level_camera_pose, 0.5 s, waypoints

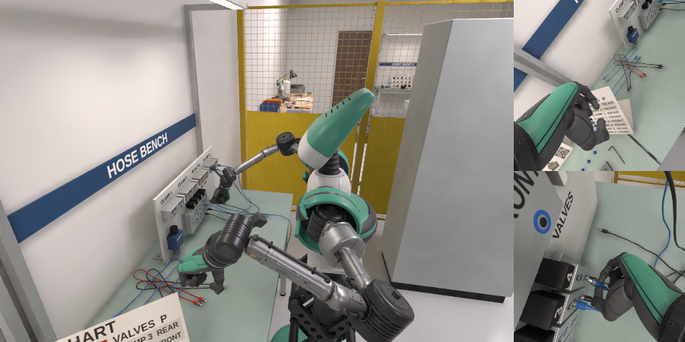R -246 790 1365, -60 75 -29, 22 50 84, 0, tips 18 36 105, 19 56 108, 7 45 63, -10 43 56, -22 42 51. L -117 506 500, 0 100 0, 81 0 -59, 10, tips 17 -29 107, 18 -65 108, 6 -44 74, -10 -40 66, -21 -39 60. Base. Camera 886, 0 40 92, 100 1 0
R438697591440575471522550584000t500500500i500500500m500500500r500500500l500500500 L471627375500600500581500441010t500500500i500500500m500500500r500500500l500500500 B500500500

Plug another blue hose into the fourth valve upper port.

R436698591440575471522550584000t502518489i504482488r500499499l501499501 Lt500500499r499500500l500499500
